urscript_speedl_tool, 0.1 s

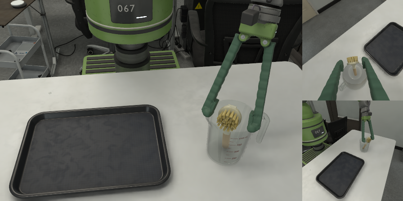R 185 471 487, -19 92 -35, -88 0 47, 83. Camera 1408, 0 66 75, 100 0 0

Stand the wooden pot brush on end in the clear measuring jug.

speedl(in_tool([0.000, 0.000, -0.072, 0.00, 0.00, 0.00]), a=5)
rq_move(54)
